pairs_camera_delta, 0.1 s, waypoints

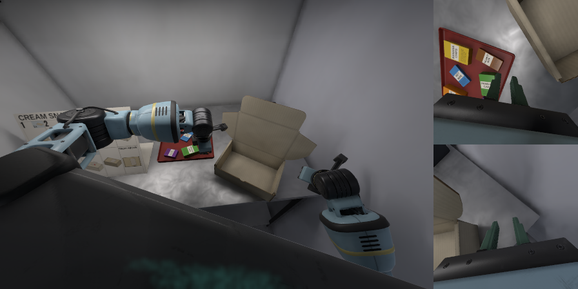R 368 130 573, 29 13 95, 87 37 -32, 30. L -55 22 656, -3 46 89, 18 88 -44, 21. Base. Head 18 50. Camera 603, 0 -64 -76

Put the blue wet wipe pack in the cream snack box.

R: position x=+0 y=+0 z=+0 rotation rx=+0.4 ry=+0.0 rz=+0.0 | L: position x=-7 y=-44 z=+0 rotation rx=-3.8 ry=-9.4 rz=-13.0 | base forward=+0 left=+0 turn_left=+0.0 | head pan=-0.8 tilt=+0.2
